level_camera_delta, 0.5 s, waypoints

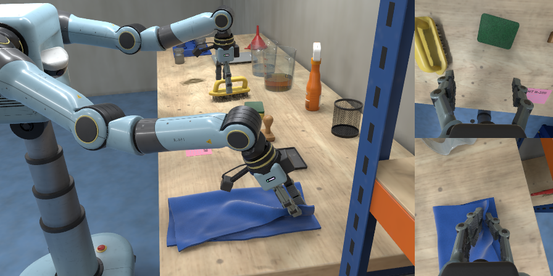R 160 508 632, 49 87 2, -3 4 -100, 3. L 39 433 1219, 0 100 7, 15 6 -99, 104. Camera 1441, -2 46 89, 100 5 0

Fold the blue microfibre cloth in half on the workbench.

R511499508500500500497 L500500500
